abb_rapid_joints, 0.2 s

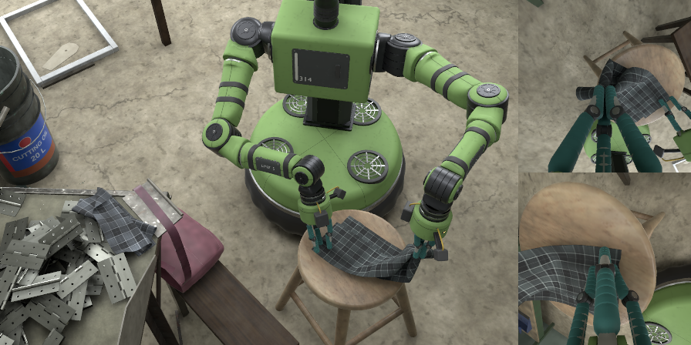R joints 68 8 -72 88 51 -84 73, 538 78 468, 36 22 -91, 4 -97 -22, 27. L joints 109 48 -104 74 101 -83 -111, 587 317 598, 18 -5 -98, 68 -71 17, 4. Torso joints 272. Camera 1305 186 1872, -56 -19 -81, -23 97 -7
T_ROB_R: MoveAbsJ [68.0,8.0,-72.2,87.9,50.5,-83.9,73.1], vmax, fine, tool0;
T_ROB_R: g_MoveTo 27.1;
T_ROB_L: MoveAbsJ [109.4,48.2,-104.2,74.1,100.6,-83.1,-111.2], vmax, fine, tool0;
T_ROB_L: g_MoveTo 3.6;
Set_torso [272.3];

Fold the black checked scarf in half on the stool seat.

T_ROB_R: MoveAbsJ [67.8,8.0,-72.4,88.5,50.4,-84.2,73.6], vmax, fine, tool0;
T_ROB_R: g_MoveTo 26.6;
T_ROB_L: MoveAbsJ [109.4,48.2,-104.2,74.0,100.6,-83.1,-111.2], vmax, fine, tool0;
T_ROB_L: g_MoveTo 0.2;
